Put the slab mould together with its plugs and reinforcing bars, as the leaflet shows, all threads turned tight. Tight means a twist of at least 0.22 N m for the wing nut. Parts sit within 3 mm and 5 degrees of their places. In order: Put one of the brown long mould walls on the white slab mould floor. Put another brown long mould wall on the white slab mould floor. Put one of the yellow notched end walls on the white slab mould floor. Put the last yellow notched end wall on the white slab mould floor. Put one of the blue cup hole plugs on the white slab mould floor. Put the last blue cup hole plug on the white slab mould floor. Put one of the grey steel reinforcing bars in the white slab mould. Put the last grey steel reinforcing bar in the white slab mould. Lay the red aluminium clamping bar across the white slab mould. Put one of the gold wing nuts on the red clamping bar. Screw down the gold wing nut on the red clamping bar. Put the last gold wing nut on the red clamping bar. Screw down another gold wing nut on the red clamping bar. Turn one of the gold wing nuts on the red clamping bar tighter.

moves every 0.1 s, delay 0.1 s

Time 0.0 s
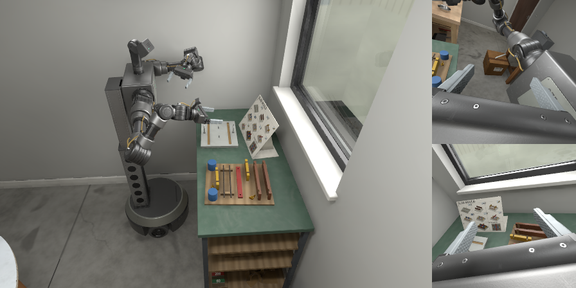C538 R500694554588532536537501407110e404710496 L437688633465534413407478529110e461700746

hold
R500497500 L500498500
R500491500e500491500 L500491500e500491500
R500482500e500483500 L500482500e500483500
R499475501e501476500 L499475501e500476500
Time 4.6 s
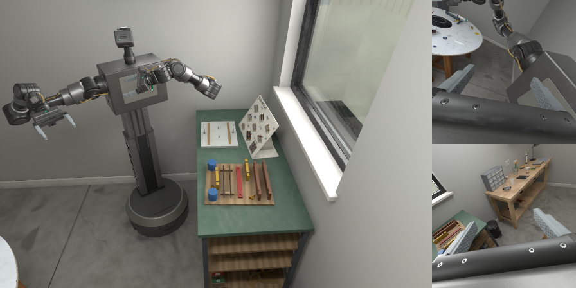C538 R326673489567531433429501430110e236689555 L375666577406534499491478597110e489678597

R501499500 L501500501 B500500433
B500500437
R501500500 B500500444
B500500449
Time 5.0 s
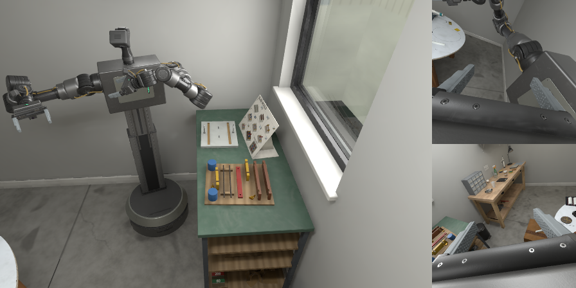C538 R291673501550531419415501448110e217689588 L358666576408534520512478597110e472679569

B500500455
R502499500 B500500461
B500500467
B500500474
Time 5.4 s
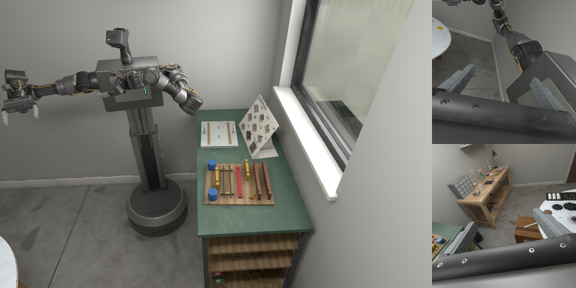C538 R272673512539531414409501459110e210688606 L349666577411534531525478594110e462679557

B500500481
L502500500 B500500488
R502500499 B500500494
B505500492
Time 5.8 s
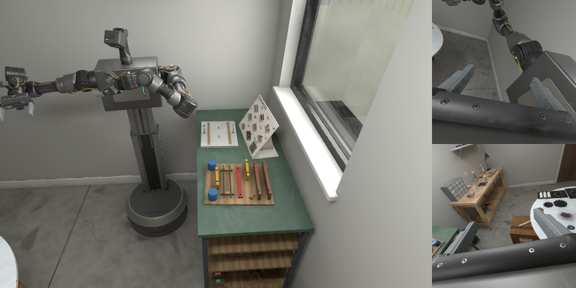C538 R265673517535531412407501464110e209688613 L345666578413534536530478593110e458679553

B514500481
R500500499 L500500498 B525499464
R498502496 B534498450
B541498440
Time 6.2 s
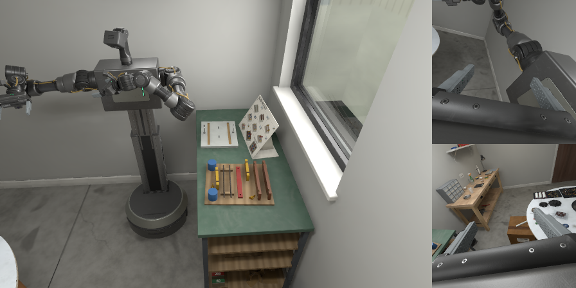C538 R257672518528531409404501471110e207688618 L342666574416534542537479591110e449679535

R496502497 B547497433
L498500499 B549497429
B550497428
B547497431
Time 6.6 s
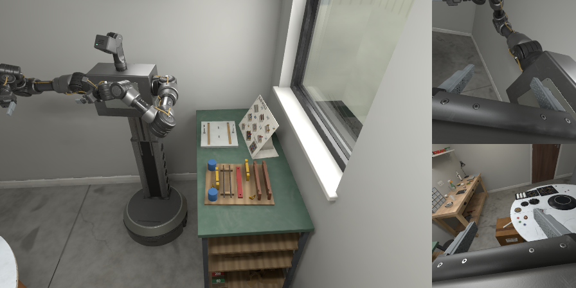C538 R233673521509532406400501491110e204689631 L327666558426534558554478581110e424678499

B542497437
B535498449
B526499464
R503498502 B516499478
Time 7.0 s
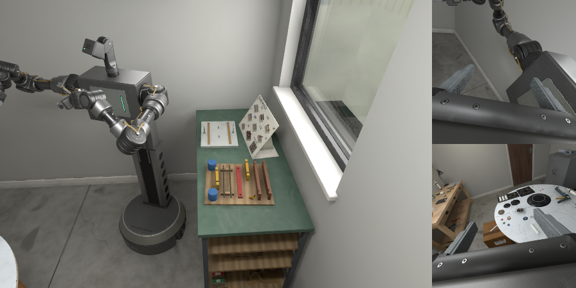C538 R213673529493532405400502508110e205689641 L312666549438534570567478571110e401678476

L505499503
R505498502 B502499503
B504500512
B508500520
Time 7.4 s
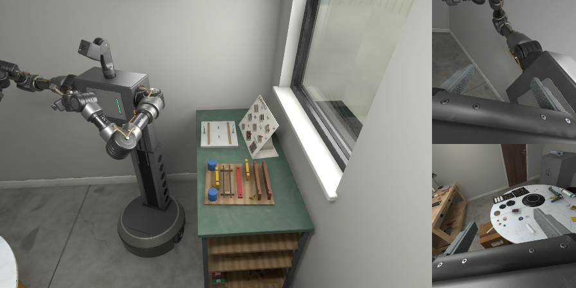C538 R211673529491531405401501510110e204688639 L311666548439534571569478569110e400679474

R499501496 B511500527
R499502494 L499501494 B513500534
R501500496 B516500542
B519500549
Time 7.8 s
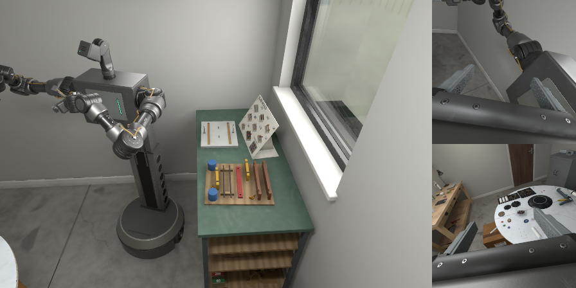C538 R215673515497532405400501503110e201688626 L313666540434534567564478574110e407679473

B521501555
R502500499 L502500499 B523501561
B526501566
B528501569
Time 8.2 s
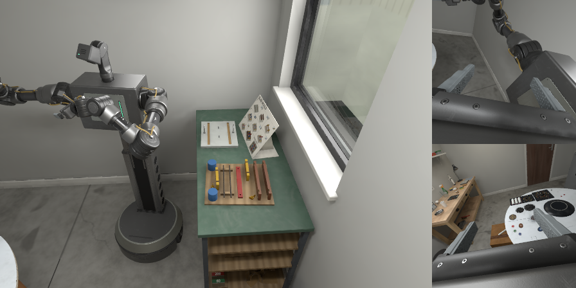C538 R232673481514531406401501485110e197688582 L323666524423534554550478584110e430679474

R501500498 B530502576
B531502581
B532503584
B533503586
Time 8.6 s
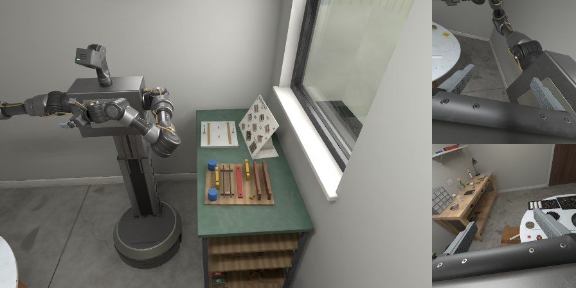C538 R258673443534531411407501464110e204688533 L338666505413534536530478593110e454679480

B534503588
B534503587
B534503586
B535503588
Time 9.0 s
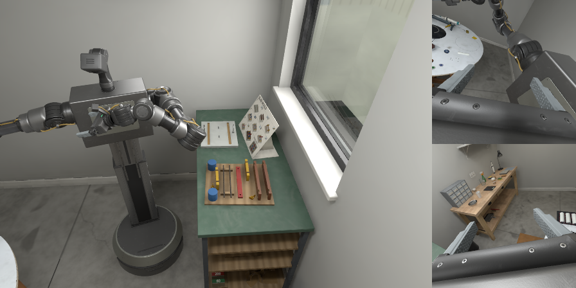C538 R294673412553532421417501445110e217688494 L359666490407534516509478597110e474679490

B534503585
B534503585
B533503581
B532503579
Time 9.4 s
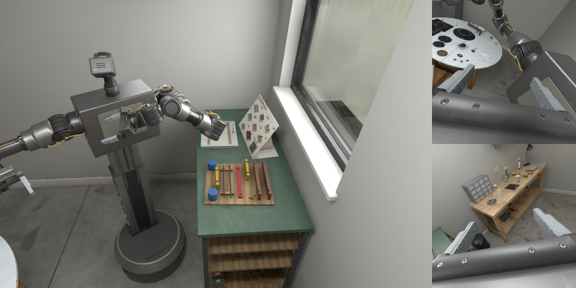C538 R342673388571532437433501425110e247688447 L385666479406534492484478596110e496679508

B530503575
B528503570
B527503565
B525502560
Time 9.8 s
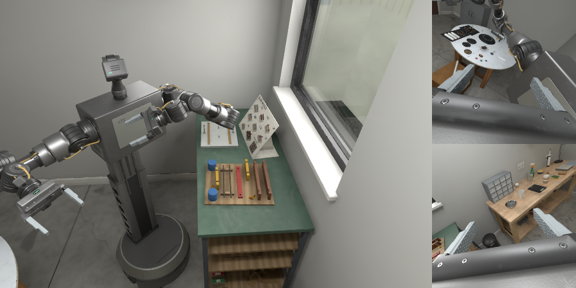C538 R395673376585532457455501411110e292688407 L413666475411534469460478589110e515679534

R499499501 B523502554
B521502550
B518502544
R498500501 B515501536
